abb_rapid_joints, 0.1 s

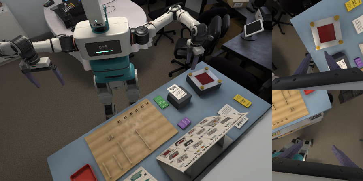R joints 124 68 -89 118 -62 112 -123, 329 -304 307, 0 0 -100, -1 -100 0, 128. L joints 82 129 -74 120 -81 95 -87, 166 555 172, 1 0 -100, 98 18 1, 60. Torso joints 392. Base. Camera 947 166 930, -63 0 -78, 9 99 -7
T_ROB_R: MoveAbsJ [124.4,67.8,-88.7,118.2,-61.6,112.3,-123.4], vmax, fine, tool0;
T_ROB_R: g_MoveTo 128.0;
T_ROB_L: MoveAbsJ [81.6,129.1,-73.8,120.1,-80.7,95.4,-87.2], vmax, fine, tool0;
T_ROB_L: g_MoveTo 59.9;
Set_torso [391.9];
Set_base [0.0,0.0,0.0];

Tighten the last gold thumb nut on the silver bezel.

T_ROB_R: MoveAbsJ [124.5,67.7,-88.6,118.0,-61.5,112.4,-123.4], vmax, fine, tool0;
T_ROB_L: MoveAbsJ [78.3,131.3,-62.7,123.9,-73.1,100.6,-83.4], vmax, fine, tool0;
Set_torso [390.6];
Set_base [0.0,-0.1,0.0];
